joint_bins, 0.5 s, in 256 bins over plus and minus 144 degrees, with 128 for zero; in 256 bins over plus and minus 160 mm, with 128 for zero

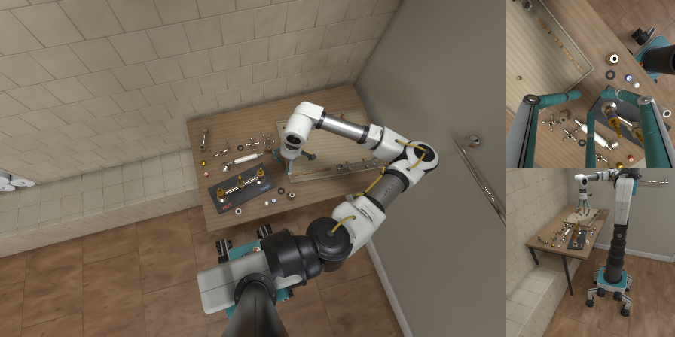R joints 72 72 -74 123 -97 91 127, 375 -273 923, 0 -1 -100, -23 97 -1, 42, tips 0 -28 200, 24 14 200, -24 14 199. Torso joints 366. Base. Camera 54 -28 1865, 34 -10 -93, -30 -95 0

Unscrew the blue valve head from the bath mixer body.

130 116 128 126 127 132 153 62 128 128 128 128 128 128 128 128 128 127 128 128 128
